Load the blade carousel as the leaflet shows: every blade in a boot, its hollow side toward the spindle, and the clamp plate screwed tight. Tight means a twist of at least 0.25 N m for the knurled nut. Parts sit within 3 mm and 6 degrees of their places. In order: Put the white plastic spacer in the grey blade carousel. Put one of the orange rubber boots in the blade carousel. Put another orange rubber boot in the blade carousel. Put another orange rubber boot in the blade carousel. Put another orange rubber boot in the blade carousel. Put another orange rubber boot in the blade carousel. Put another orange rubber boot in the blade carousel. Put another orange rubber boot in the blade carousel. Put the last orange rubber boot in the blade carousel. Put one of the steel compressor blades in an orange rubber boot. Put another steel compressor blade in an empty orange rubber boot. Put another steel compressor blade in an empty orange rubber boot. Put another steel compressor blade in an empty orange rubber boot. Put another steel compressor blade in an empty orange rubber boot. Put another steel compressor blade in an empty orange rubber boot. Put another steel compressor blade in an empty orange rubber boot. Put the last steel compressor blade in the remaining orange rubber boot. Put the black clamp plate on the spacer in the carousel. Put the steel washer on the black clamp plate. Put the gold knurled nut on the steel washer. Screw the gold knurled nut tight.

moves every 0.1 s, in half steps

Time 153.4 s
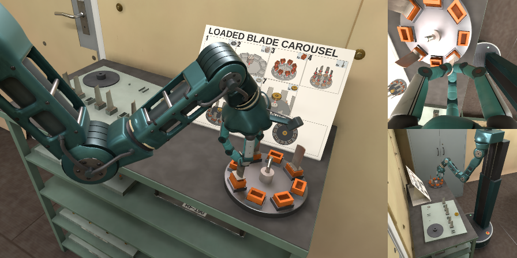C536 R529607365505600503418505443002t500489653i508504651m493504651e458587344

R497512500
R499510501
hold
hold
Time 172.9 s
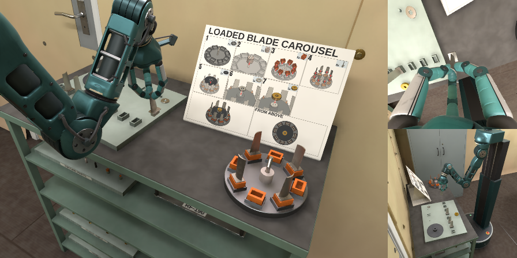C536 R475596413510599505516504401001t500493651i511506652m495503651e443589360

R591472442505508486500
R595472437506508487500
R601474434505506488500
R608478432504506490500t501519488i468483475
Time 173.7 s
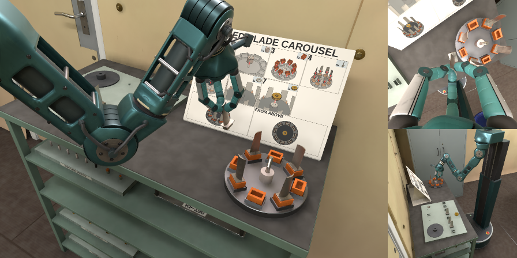C536 R521587386524597510508508401001t500493651i511506652m495503650e466582350

R616494445495502503500t501519488i467483474
R609496447493498507500t500521486i469482475
R599498449494494510500
R589506451491490513500
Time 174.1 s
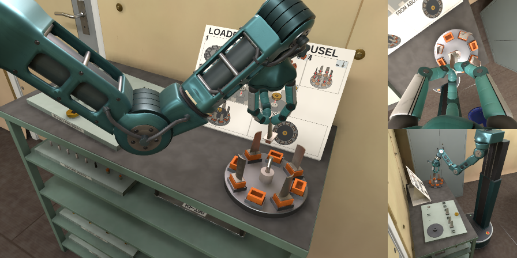C536 R545587374518598506509505401001t500493651i511506652m495503650e483570346

R581512454488486513500
R568514459488484516500
R555512465488482516500
R539510473490480515500
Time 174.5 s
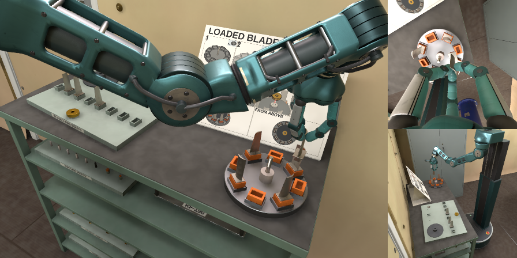C536 R560590364505600499520498402001t500493651i511506652m495503650e497552343

R527506481492482512500
R514502491
R503500497499498501500
hold
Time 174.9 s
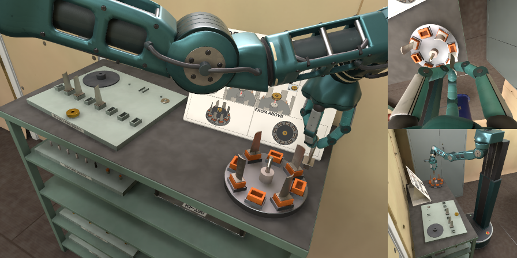C536 R563591362499600496528496404001t500493651i511506652m495503650e503540343

R499500501
hold
hold
R500510500e500512500
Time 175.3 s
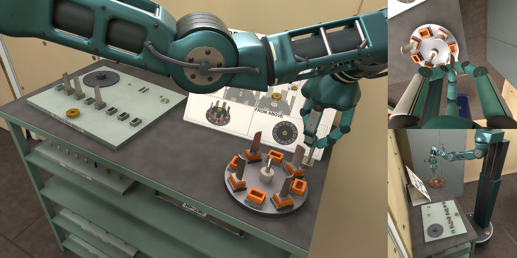C536 R563591362499600496528496404001t500493651i511506652m495503650e503540343

R500526500e500528500
R500540500e500542500
R500542500e500546500
R500538500e500540500
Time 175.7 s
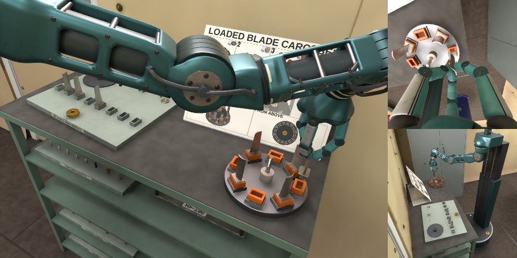C536 R563600362499600496528496404001t500493651i511506652m495503650e503548343

R500526500e500526500
hold
hold
hold
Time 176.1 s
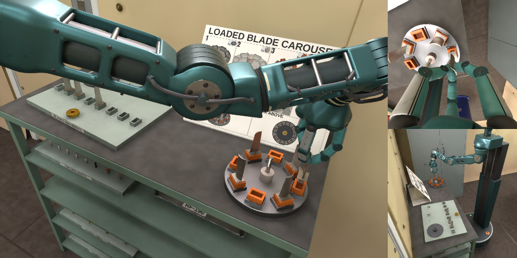C536 R563602362499600496528496404001t500493651i511506652m495503650e503551343

hold
hold
R499504501
R497508500
R497510500500498497500
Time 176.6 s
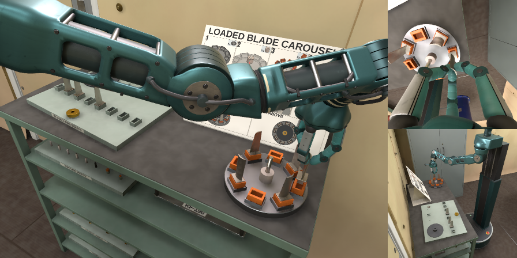C536 R563603362499600496528496404001t500493651i511506652m495503650e503551343

R499510499
R499510499
R499510499
R499512499
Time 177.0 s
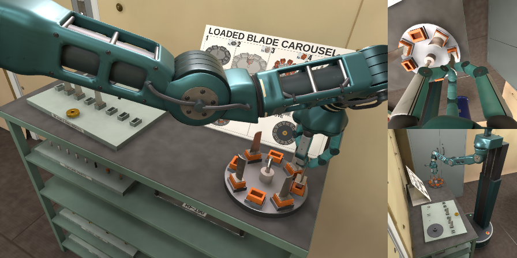C536 R563605362500600496529496404001t500493650i511506652m495503650e502553343

R500512500
R499512501
R499510501
R497510500
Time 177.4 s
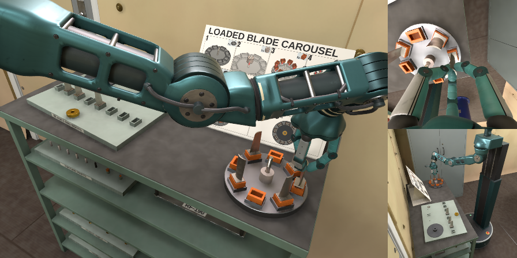C536 R563608362501600496529496404001t500493650i511506652m495503650e502554343

hold
R500502500
hold
hold
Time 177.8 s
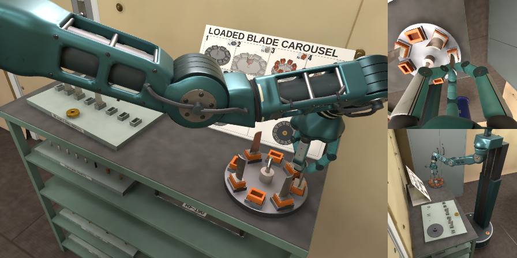C536 R563609362501600496529496404001t500493650i511506652m495503650e502554343

Rt500520487i469482476m525486479
R500500500t500512492i477487484m517490486
Rt500496499i495497495m499500497
R500498500t500485502i507504500m487508502
R500496500t500483502i509505500m484509502
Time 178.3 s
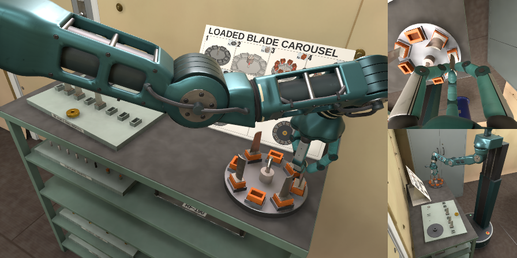C536 R563609362500600496529496404012t500485651i513508651m490506650e502554343

R500490500t500484502i510506501m483510503
R500482500t500494501i506503501m492505502
R500476500500502500500t500500501i502501500m498501501
R492470509501508499500t500502500
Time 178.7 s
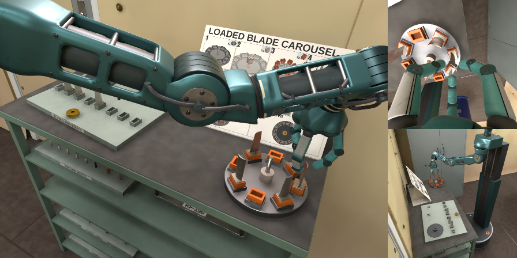C536 R563604362501600496528496404032t500475653i521512652m478513653e502554343

R481466521504516498500
R467472535505520497500
R453478547507524495500
R437486556508526497500
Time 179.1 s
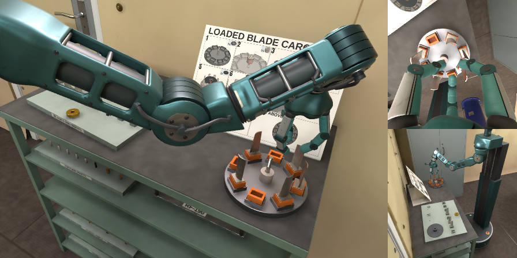C536 R555598370504600500512500401031t500476652i521512652m479512653e496565345

R422490564508524497500
R408496565507520498500
R396500566507516498500
R389502568506512500500
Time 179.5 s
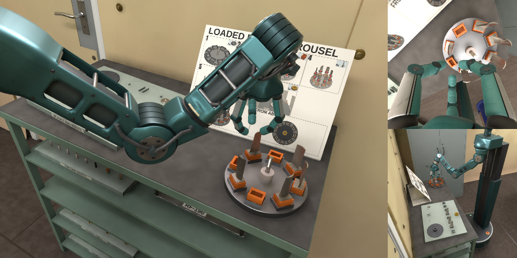C536 R534598384506600505498505400031t500476652i521512652m479512653e482581351

R387502571506508500500
R391504569504502501500
R395506567504496501500
R395508567501490501500
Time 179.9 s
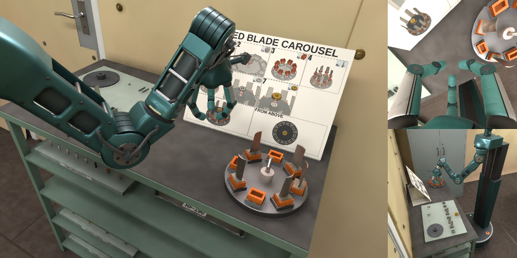C536 R510599399507599508498508400031t500476652i521512652m479512653e468591357

R395508567501486501500
R394506569501482501500
R391506569500478500500
R391508566499474501500
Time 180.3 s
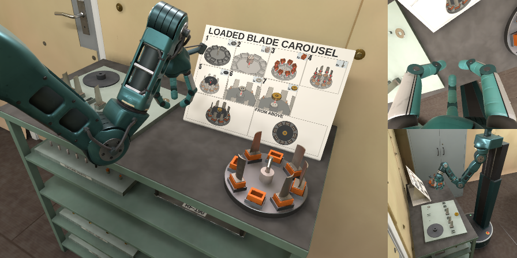C536 R487600414506599509512508401031t500476652i521512652m479512653e456595363

R389508565499472501500
R388506564499468501500
R389502565499466501500
R391498566497462500500
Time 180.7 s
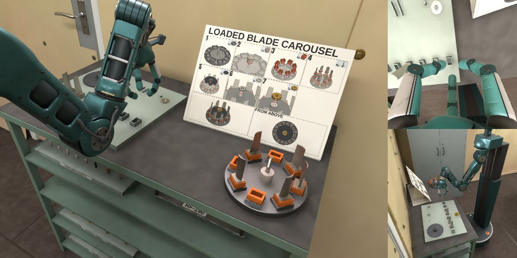C536 R463601428504600508535506407031t500476652i521512652m479512653e446596370

R392494568497460500500
R391494566497460500500
R389494562496458502500
R389492559496458502500
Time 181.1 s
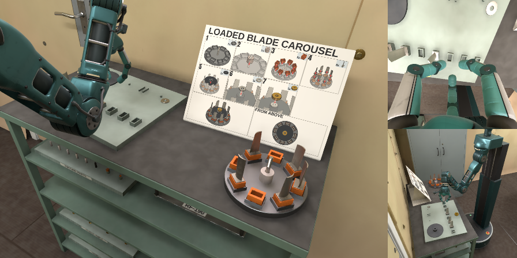C536 R442600440502600506559503419031t500476652i521512652m479512653e437593381

R390490561497458500500
R389490562497458500500
R392492562496458502500
R399494557497462503500
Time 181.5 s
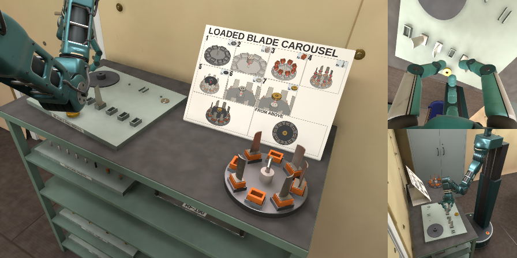C536 R415598454501600502583500445031t500476652i521512652m479512653e427586393

R408496552497466503500
R424504547499470501500
R439514542499474501500
R455522533500478503500
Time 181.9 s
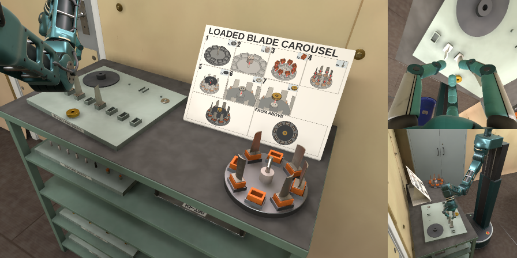C536 R400600463501600500592499462031t500476652i521512652m479512653e419578401

R472524523501484501500
R488518511501492501500
R497506503
hold
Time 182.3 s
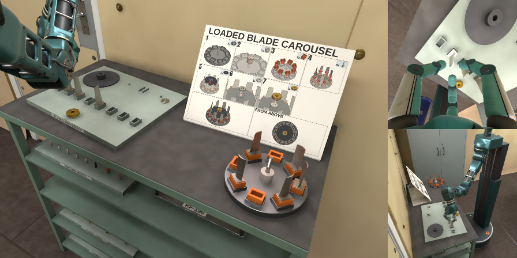C536 R396603466500600500595500469031t500476652i521512652m479512653e418576402

R500498500500500500500
R500500500
hold
hold
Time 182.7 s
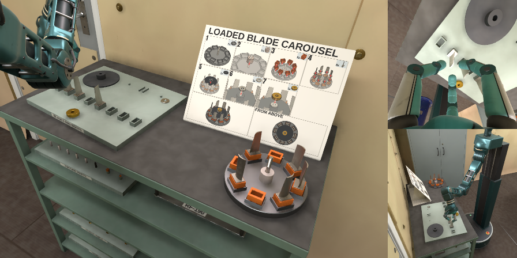C536 R396603466500600500595500469031t500476652i521512652m479512653e418576402

R503506500
R504516501500502500500
R503526500
R501530499
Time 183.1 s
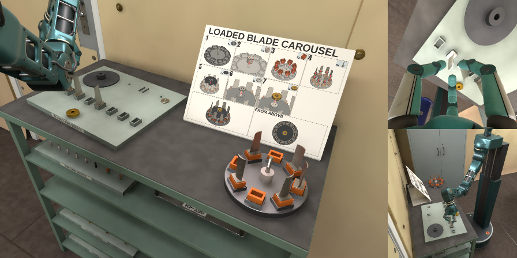C536 R397607466500600500595500468031t500476652i521512652m479512653e418577401

R501528499
R500520500
R500510500
hold
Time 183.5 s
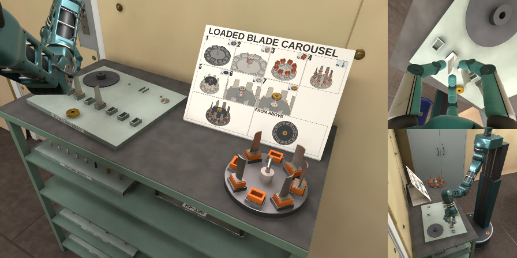C536 R397611466500600500595500468031t500476652i521512652m479512653e418579400

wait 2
Rt500505500i496498500m505497500
hold
Rt500505500
Rt500505500i496498500m505497500
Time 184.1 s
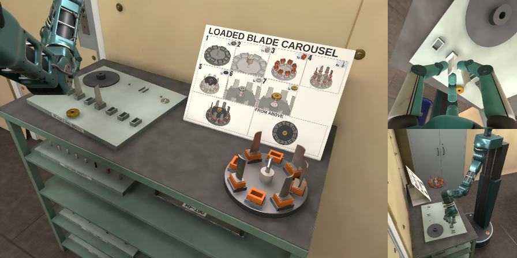C536 R397611466500600500595500468021t500481652i517510652m484509653e418579400

Rt500505500i496498500m505497500
Rt500505500i496498500m505497500
Rt500505500i496498500m505497499
Rt500505500i496498500m505497499
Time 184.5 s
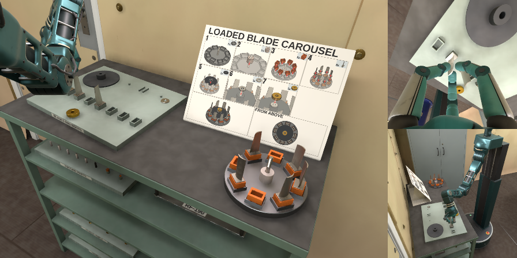C536 R397611466500600500595500468010t500487653i513507652m489506653e418579400

Rt500505500i496498500m505497500
Rt500499500i496498500m501500500
Ri496498500
Rt500507497i494497497m508496496
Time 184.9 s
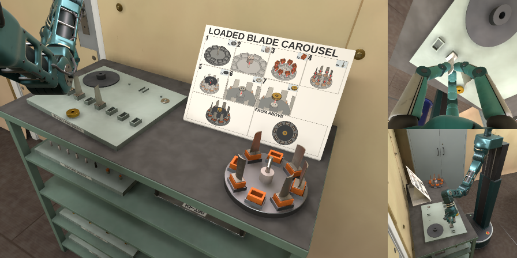C536 R397611466500600500595500468007t500487653i510506653m490506653e418579400

R501496501t500518491i484491489m519489487
R500492500t500522488i480488484m524486483
R501484499i481489485m522487484
R501474499i482489487m520487485
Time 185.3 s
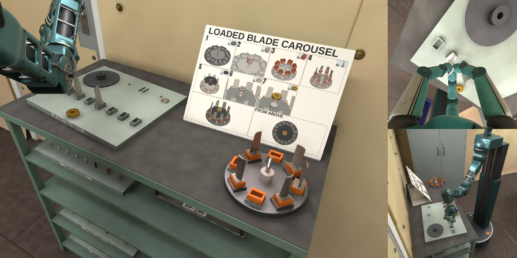C536 R397608466500600500595500468001t500489653i507504651m493504652e418579400

R506468502506494500500i483490488m520488486
R512470508514482496500t500522487i482489487m521487484
R519476512525470493500t500524485i480487484m523485481
R528480514532460488500t500526483i477486481m526483478
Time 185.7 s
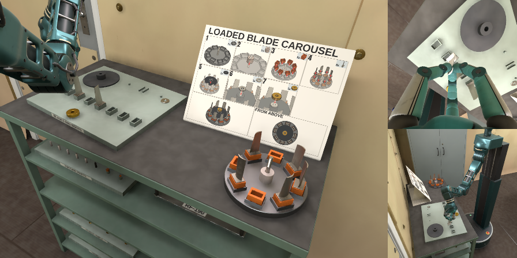C536 R400603468502599514599500484001t500489653i507504651m494504651e419578401

R542490513537454482500t500528482i476485480m527483477
R556500512542450476500t500527483i476485480m526483477
R574510510545450470500i476485480m526483477
R592516504545452465500i476484480m526482477
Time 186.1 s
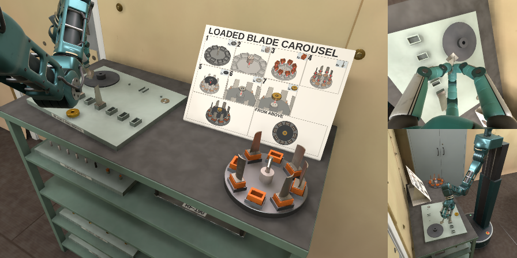C536 R411602471509590542598484514001t500489653i507504650m494504651e423584395

R606520498544454459500i477484480m526482477
R615520487542456452500i477484481m526482478
R624514474535458445500i477484481m525482478
R627508462527460439500t500527482i477484481m525482478
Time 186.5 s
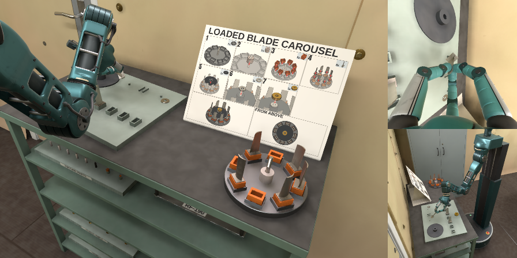C536 R440606469518565574573441535001t500489653i507504650m494503651e431594381

R622506450519462434500i477484481m525482478
R615506439510464429500i478484481m525481478
R603508428500464428500i478484481m524481478
R590508417488466428500i478484481m524481478
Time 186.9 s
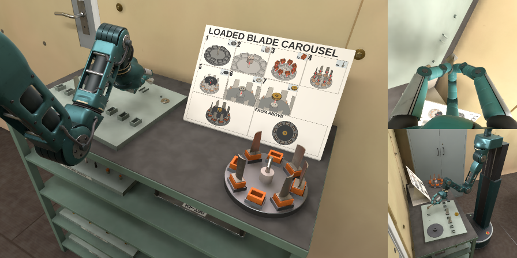C536 R462607457524551583530415544001t500489653i507504650m494503651e434601366

R582504404479466430500i478483481m524481478
R577498395472466432500t500528482i478483481m524481478
R570494394465466437500i478483481m524481478
R564492397457466443500i479483481m524481478
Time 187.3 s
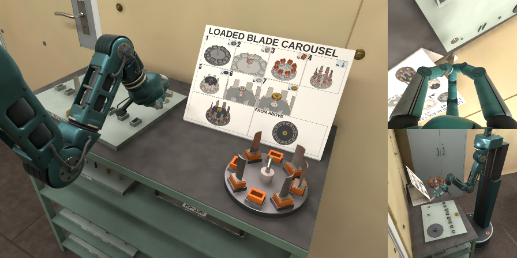C536 R480607432527556578469428562001t500489653i507504650m494503651e433604355

R565490400450464451500i479483481m523480478
R569490401445460459500i479483482m523480479
R576486402443458468500i479483482m523480479
R583482403442458475500t500528481i479483482m523480479
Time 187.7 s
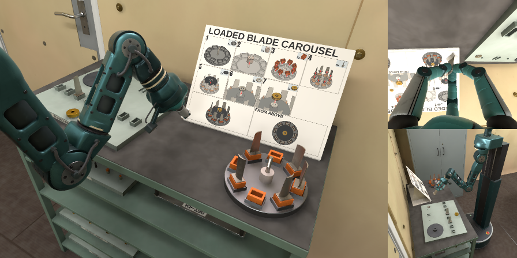C536 R495605410524576560433468567001t500489653i507504650m494503651e437604354

R585478410441456482500i480483482m523480479
R583476421440454490500i480483482m523480479
R582476431443454495500i480483482m523480479
R581482438449456500500i480483482m522480479
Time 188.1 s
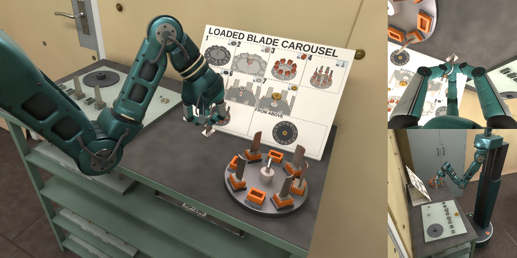C536 R513601392513595530412497548001t500489653i507504650m494503651e453598359

R577492446455458503500i480483482m522480479
R569500452459460504500i480483483m522480480
R557506462468466503500i481483483m522480480
R548508470476474503500t500529481i481483483m522480480
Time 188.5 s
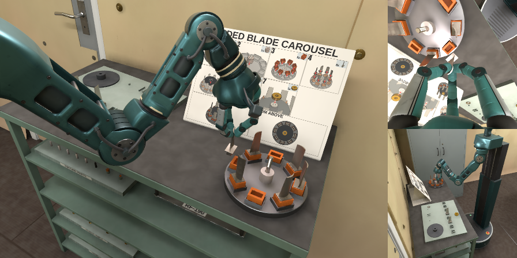C536 R527602382505600505402503522001t500489653i507504650m494503651e465592360

R533506481486482501500i481483483m522480480
Ri481483483m522480479
Ri481483484m522479480
Rt500529480i482483483m521479480
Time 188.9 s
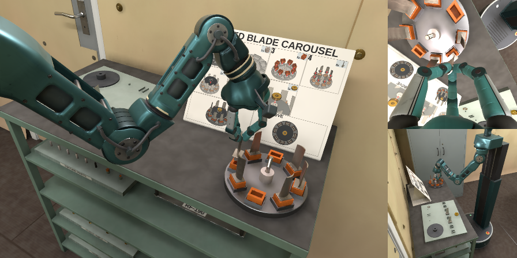C536 R530602380504600501401504516000t500489653i507504650m494503651e467591360

Ri482483484m521479480
Ri482483484m521479480
Ri482483484m521479480
R501504501499502501500i482483484m521479480
R501508501i483483484m521479480
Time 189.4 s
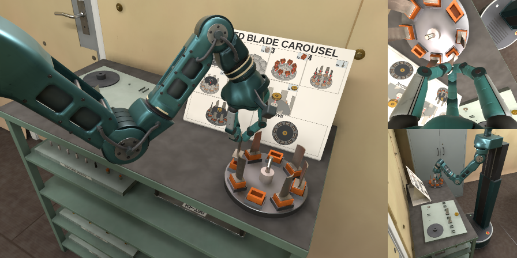C536 R530603380504600501401504517000t500489653i507504650m494503651e467591360

R501510501497502503500i483482484m520479480
R501512501i483482485m520479481
R501510501497502500500i483482485m520479481
R500510500i483482485m520479481
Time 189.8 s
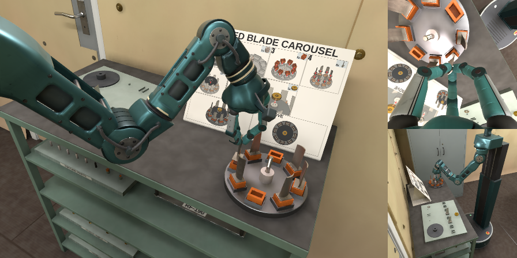C536 R530605380503600499402503518000t500489653i507504651m494503651e467591360

R497510500i483482485m520479481
R497514500i484482485m520479481
R499514501i484482485m520479481
R500512500501500501500i484482485m519479481
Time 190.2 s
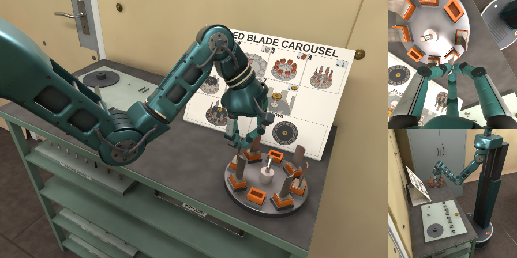C536 R530608380503600499402503518000t500489653i507504650m494503651e465592360

R500508500t499530479i484482485m519478481
R497506500i484482485m519478481
Ri485482486m519478481
Ri485482486m519478481
R500506500i485482486m519478482
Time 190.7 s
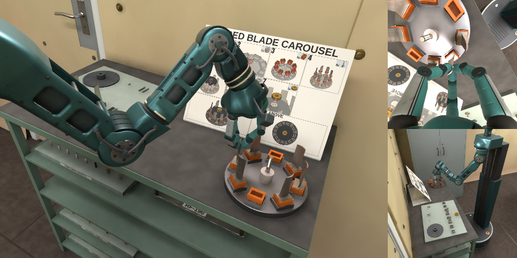C536 R530608380503600499402503518000t500489653i507504650m494503651e465592360

R500500500500500500500i485482486m518478482
Ri485482486m518478482
Ri486482486m518478482
Ri486482487m518478482
R500500500i486482487m518478482
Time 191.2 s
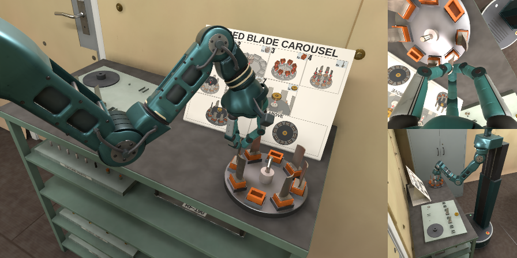C536 R530608380503600499402503518001t500489653i507504650m494503651e465592360

Ri486482487m518478482
Ri486482487m518478482
Ri486482487m517478482
Rt500525484i487487490m516483486
R501500499t500510495i496494497m506493496
R500502497t500499500i501500500m499500500
R500502497t500499500
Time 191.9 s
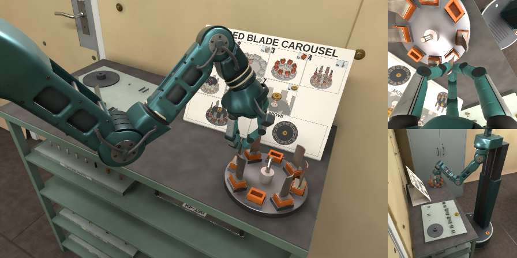C536 R530608380503600499402503518003t500487653i507504651m493504652e465592359

Rt500499500i502501500m499501500
R501498499t500499500i502501500m498501500
R501494501t500496499i505503500m494503500
R501486501t500490499i511506501m487507500
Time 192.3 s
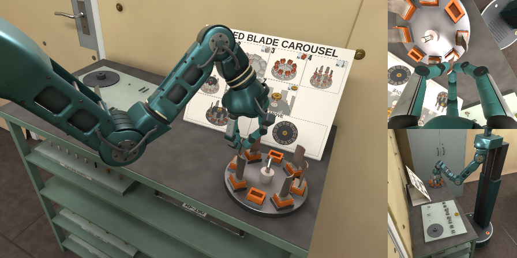C536 R530607380503600499402503518010t500484653i511506651m490506652e465592359

R500476500
R490470505500496500500t500494500m492505501
R478470516500492500500
R459476531500488500500
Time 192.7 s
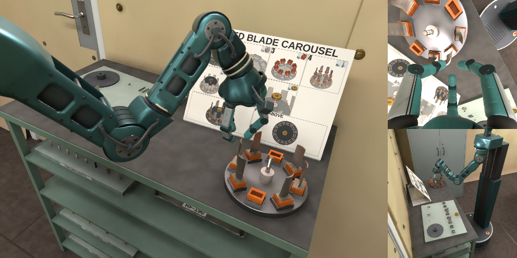C536 R527601382503600499401503514030t500476653i519511652m480512652e467590361

R443484540500484500500
R425498551500480503500
R414506558500476503500
R403512564501474501500
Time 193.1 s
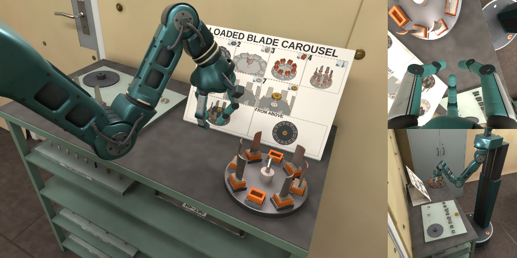C536 R513601392503600500400503501030t500476653i520511652m480512653e459593365

R395514567501472501500
R392514570501470501500
R393510573500468503500
R391508575500468503500
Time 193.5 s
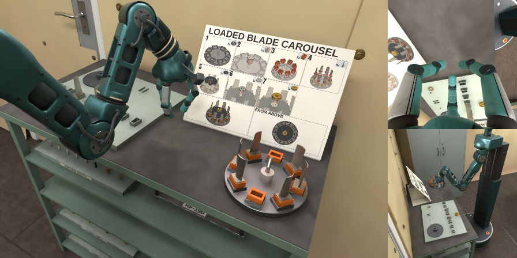C536 R487603409502600501403503475030t500476653i520511652m480512653e446597369

R391506575501468501500
R394506569501468501500
R395502565501470501500
R395498567501470501500
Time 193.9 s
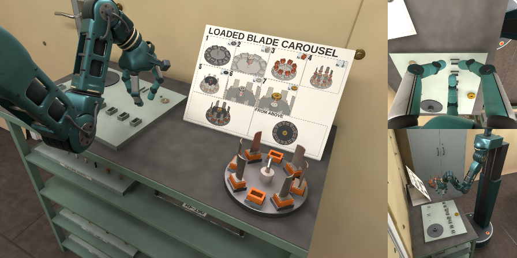C536 R464604424502600502411503454030t500476653i520511652m480512653e435598373

R397494572501472501500
R398490570500476503500
R402486566500480503500
R411488558500482503500
